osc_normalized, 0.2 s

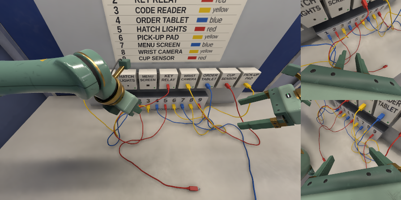R 392 -323 212, 35 54 -77, 83 -55 0, 108. L 436 37 207, 37 -33 -87, -67 -75 0, 29. Base. Head -3 44. Camera 172 -4 499, 72 -4 -70, -5 -100 0

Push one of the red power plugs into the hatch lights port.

[0.000, 0.000, 0.000, 0.000, 0.000, 0.000, -0.96, -0.125, -0.141, -0.057, -0.005, 0.000, -0.215, 0.40, 0.000, 0.000, 0.000, 0.000, 0.000]
